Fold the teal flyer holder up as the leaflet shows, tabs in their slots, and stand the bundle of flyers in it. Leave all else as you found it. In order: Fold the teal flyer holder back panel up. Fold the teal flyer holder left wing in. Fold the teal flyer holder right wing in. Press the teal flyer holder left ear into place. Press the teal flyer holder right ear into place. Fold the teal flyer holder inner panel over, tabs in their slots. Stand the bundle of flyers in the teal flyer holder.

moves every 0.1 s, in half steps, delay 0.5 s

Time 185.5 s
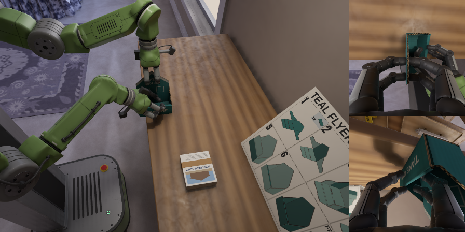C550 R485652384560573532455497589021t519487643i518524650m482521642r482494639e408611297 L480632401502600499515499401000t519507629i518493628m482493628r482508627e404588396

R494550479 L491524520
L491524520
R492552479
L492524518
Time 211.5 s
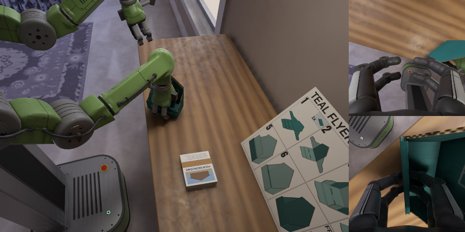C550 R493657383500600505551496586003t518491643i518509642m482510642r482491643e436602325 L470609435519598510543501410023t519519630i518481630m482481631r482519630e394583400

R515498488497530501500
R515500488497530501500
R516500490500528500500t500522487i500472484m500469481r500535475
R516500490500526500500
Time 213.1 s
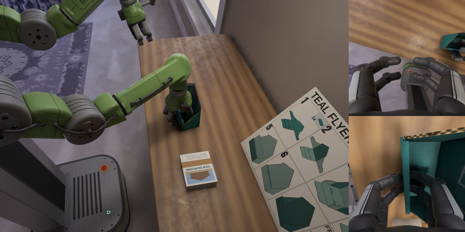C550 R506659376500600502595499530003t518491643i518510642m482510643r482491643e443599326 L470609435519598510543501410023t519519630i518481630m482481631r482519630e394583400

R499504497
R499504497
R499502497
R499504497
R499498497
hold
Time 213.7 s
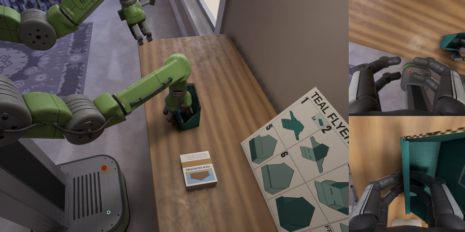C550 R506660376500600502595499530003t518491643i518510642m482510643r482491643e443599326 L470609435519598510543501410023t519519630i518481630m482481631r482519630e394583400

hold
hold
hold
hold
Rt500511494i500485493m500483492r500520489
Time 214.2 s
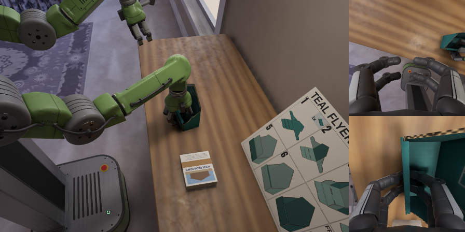C550 R506660376500600502595499530003t518491643i518510642m482510643r482491643e443599326 L469610435519598510543501410023t519519630i518481630m482481631r482519630e394583400

R498500499t500499500i500499500m500499500r500501500
Ri500501500m500501500r500499500
Rt500499500i500501500m500501500r500499500
Rt500499500i500501500m500501500r500499500
Rt500498500i500502500m500502500r500498500
Rt500492502i500508502m500508502r500490501
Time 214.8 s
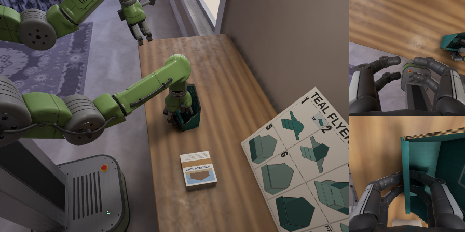C550 R506660376500600502595499530003t518491643i518510643m482510643r482491643e443599326 L470609435519598510543501410023t519519630i518481630m482481631r482519630e394583400

Rt500491502i500512503m500511503r500489502
Rt500492503i500514504m500514504
Rt500495502i500514504m500513504
Ri500512503m500512503r500497501
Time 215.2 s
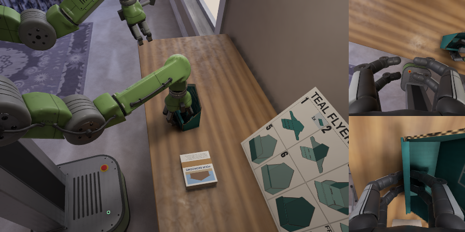C550 R506660376500600502595499530009t518488643i518512643m482513643r482488644e443599326 L470609435519598510543501410023t519519630i518481630m482481631r482519630e394583400

Ri500511502m500510502
Rt500499500i500508502m500508502
hold
Ri500504502
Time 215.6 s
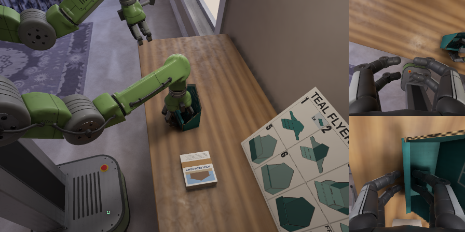C550 R506659376501600502595499530028t518478646i518522645m482522646r482478646e442599326 L469609435519598510543501410023t519519630i518481630m482481631r482519630e394583400

Ri500502501m500503501
Ri500501501m500502501
Ri500500501m500500501
Ri500499501
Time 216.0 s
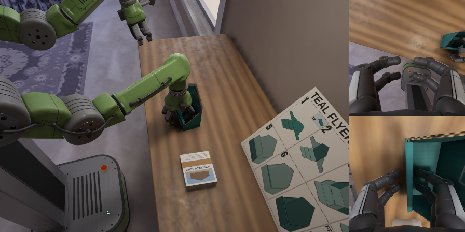C550 R506659376501600502595498530037t518477647i518529647m482529647r482476647e442599326 L469609435519598510543501410023t519519630i518481630m482481631r482519630e395583400

Ri500499501m500499500
Ri500498500m500498500
R497498497i500498500m500498500
R494480498i500497500m500497500
R496460501i500496499m500497499
R496446499
R493446496
R491448495
R488452492
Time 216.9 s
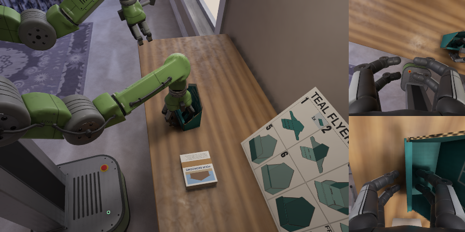C550 R506657376501600502595499530034t518476647i518527648m482526648r482476647e442599326 L470610435519598510543501410023t519519630i518481630m482481631r482519630e394583400

R485458487
R486472485
hold
hold
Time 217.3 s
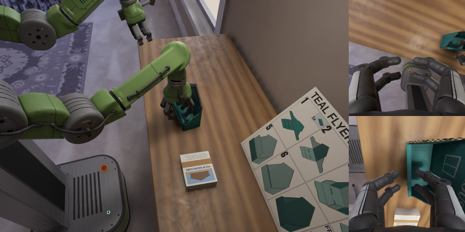C550 R505646375501600502595499530032t518476647i518524647m482524647r482476647e442598326 L469609435519598510543501410023t519519630i518481630m482481631r482519630e394583400

hold
R498498499
hold
hold
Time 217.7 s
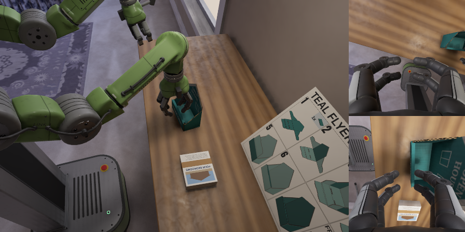C550 R502640373501600502595499530032t518476647i518524647m482524647r482476647e441598325 L469609435519598510543501410023t519519630i518481630m482481631r482519630e394583400

hold
R502498482502500501500t500497500i500502500m500503500r500497500
R506496464506502502500t500491500i500508500m500508500r500492500
R508498452508504503500t500486500i500513500m500513500r500486500
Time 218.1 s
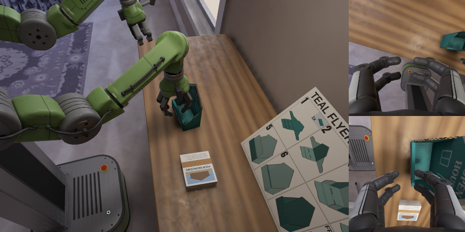C550 R502640373500600502595499530032t518476647i518524647m482524647r482476647e441597325 L470610435519598510543501410023t519519630i518481630m482481631r482519630e394583400

R510498444508504503500t500484500i500517500m500517500r500483500
R512498439508504503500t500483500i500518500m500518500r500482500
R516498434507504504500t500483500i500519500m500519500r500481500
R520498427509506505500t500482500i500519500m500519500r500481500
R521500425509506503500t500482500i500518500m500518500r500481500
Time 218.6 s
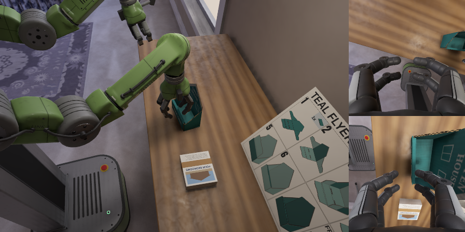C550 R503639368500600505596499529042t518471647i518529647m482529647r482472647e440599321 L470610435519598510543501410023t519519630i518481630m482481631r482519630e394583400

R523502423509506503500t500482499i500518499m500518499r500482499
R523504423509506505500t500490500i500513499m500513499r500487499
R525508426509504505500t500492499
R528510427509504503500t500497500
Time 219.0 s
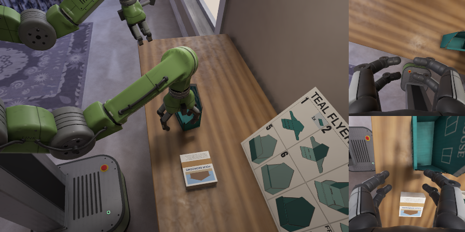C550 R507639355497599511597500526085t518449647i518550647m482550647r482450647e440600314 L470609435519598510543501410023t519519630i518481630m482481631r482519630e394583400

R529512432509506503500t500499500
R527512437508506503500
R525512443508504503500
R523514451508504503500
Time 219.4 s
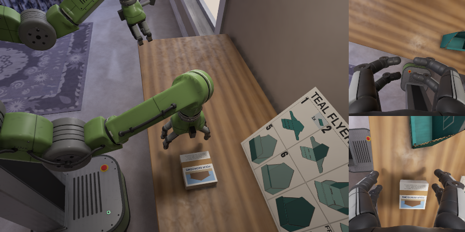C550 R512640338494598519598501521125t518430647i518571647m482571646r482429646e441601307 L470609435519598510543501410023t519519630i518481630m482481631r482519630e394583400

R520512458506504502500
R515508467504502501500
R508504482
hold
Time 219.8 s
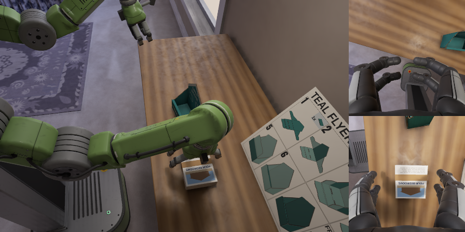C550 R519643324492596527598503518126t518428647i518572646m482572646r482428646e446600301 L470609435519598510543501410023t519519630i518481630m482481631r482519630e394583400

hold
hold
hold
hold
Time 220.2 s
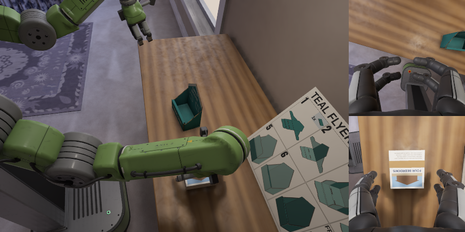C550 R523646315491595531599504516126t518428647i518572646m482572646r482428646e449599298 L470609435519598510543501410023t519519630i518481630m482481631r482519630e394583400

R498506499
R498514499
R500524500
R500530500
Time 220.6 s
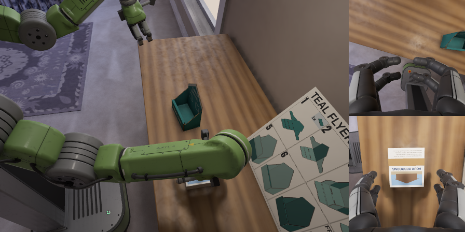C550 R523646315491595531599504516126t518428647i518572646m482572646r482428646e449599298 L470609435519598510543501410023t519519630i518481630m482481631r482519630e394583400

R497532501
R497530501
R498524499
R498518499
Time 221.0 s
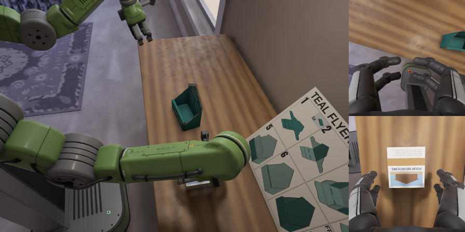C550 R523649315491595531599504516126t518428647i518572646m482572646r482428646e449600298 L470609435519598510543501410023t519519630i518481630m482481631r482519630e394583400

R498510499
hold
hold
hold
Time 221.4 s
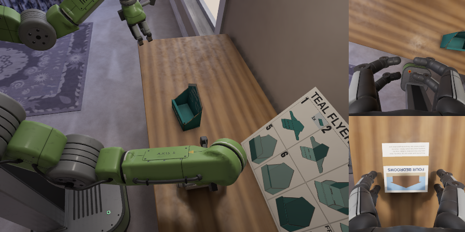C550 R523656315491595531599504516126t518428647i518572646m482572646r482428646e449601298 L470609435519598510543501410023t519519630i518481630m482481631r482519630e394583400

hold
hold
hold
hold
Rt500505500i500494500m500494500r500506500
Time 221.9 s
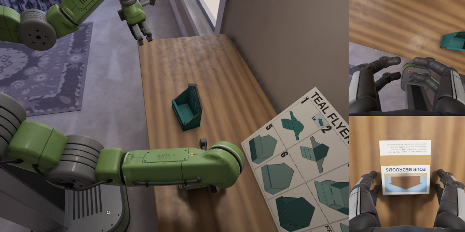C550 R523657315491595531599504516126t518428647i518572646m482572646r482428646e449601298 L470609435519598510543501410023t519519630i518481630m482481631r482519630e394583400

hold
Rt500505500i500495500m500494500r500505500
Rt500503500i500495500m500495500r500505500
Ri500495500m500494500r500505500
Rt500502500i500495500m500495500r500505500
Rt500503500i500495500m500495500r500505500
Rt500504500i500495500m500494500r500505500
Rt500504500i500495500m500494500r500505500
Rt500504500i500495500m500494500r500501500
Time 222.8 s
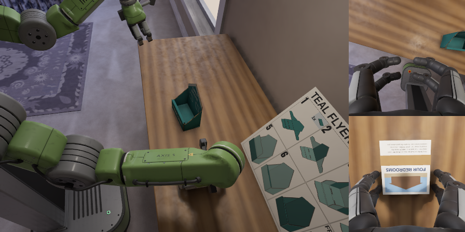C550 R523657315491595531599504516113t518435647i518564647m482564646r482436647e449601298 L470609435519598510543501410023t519519630i518481630m482481631r482519630e394583400

Rt500504500i500495500m500494500
Rt500504499i500499500m500499500
Rt500503500i500494501m500493501r500508501
Rt500512501i500481500m500481500r500521501
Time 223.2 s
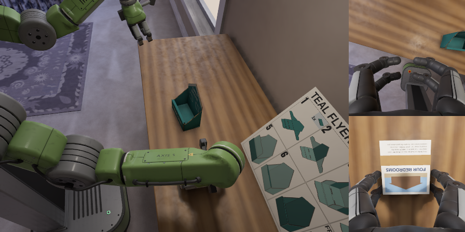C550 R523657315491595531599504516103t518439647i518558646m482557646r482441646e448601298 L470609435519598510543501410023t519519630i518481630m482481631r482519630e394583400

Rt500520501i500468498m500468498r500533499
Rt500523501i500465497m500464497r500537498
Rm500465497
R496498501
hold
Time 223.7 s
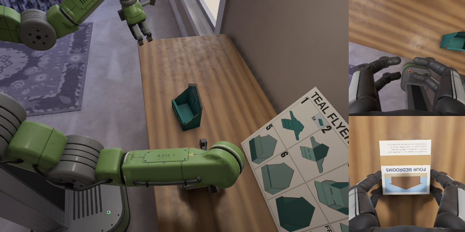C550 R523657315491595531599504516095t518443647i518554646m482553646r482443646e448601298 L470609435519598510543501410023t519519630i518481630m482481631r482519630e394583400

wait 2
R497478501497496495500
R494458504495494490500
R494452506494492487500
R492456506493490489500
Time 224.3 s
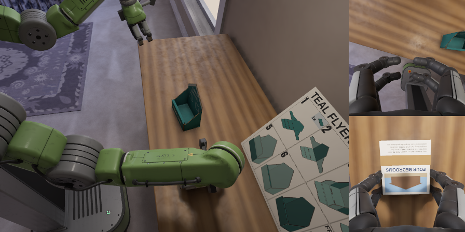C550 R523657315491595531599504516094t518443647i518553647m482553646r482443646e448601298 L470609435519598510543501410023t519519630i518481630m482481631r482519630e394583400

R494462506493488489500
R493470508492486487500
R493474508490486484500
R492474510490486484500
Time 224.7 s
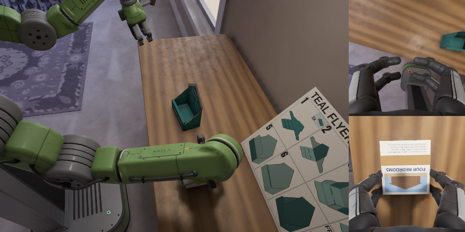C550 R522651316496596527598498520094t518443647i518553647m482553646r482443646e445602299 L470609435519598510543501410023t519519630i518481630m482481631r482519630e394583400

R492474512490484484500
R489476513491484482500
R489476513489484482500
R489476513489484482500
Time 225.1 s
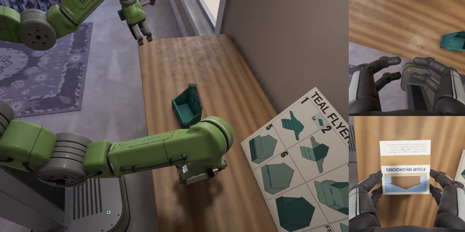C550 R521644318504598521595490530094t518443647i518553647m482553646r482443646e441602301 L470609435519598510543501410023t519519630i518481630m482481631r482519630e394583400

R491478516490482480500
R488480517488480479500
R487482519488480479500
R487482519488482479500
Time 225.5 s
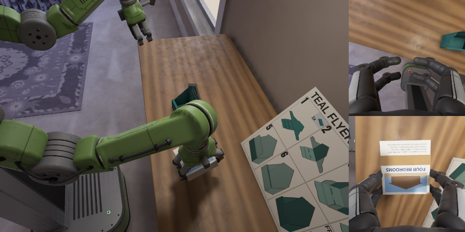C550 R520639320515598514589481542094t518443647i518553647m482553646r482443646e435604302 L470609435519598510543501410023t519519630i518481630m482481631r482519630e394583400

R487482519489482477500
R489482522489480477500
R489484522487480477500
R488486523487480477500
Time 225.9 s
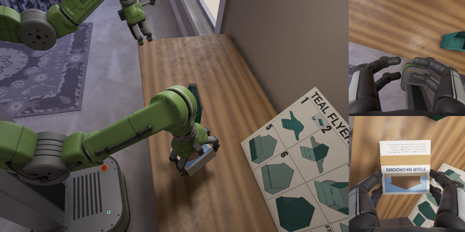C550 R518635324529595508577472557094t518443647i518553647m482553646r482443646e428606303 L470609435519598510543501410023t519519630i518481630m482481631r482519630e394583400

R487484525487478477500
R487482525487478477500
R489482526489480477500
R489482526489480477500
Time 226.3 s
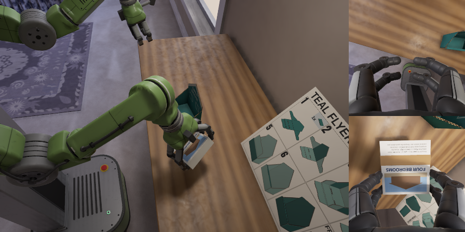C550 R516631329544590504563466570094t518443647i518553647m482553646r482443646e419608302 L470609435519598510543501410023t519519630i518481630m482481631r482519630e394583400

R491482527487480477500
R491482528487480477500
R492482531487478477500
R492484531487478477500
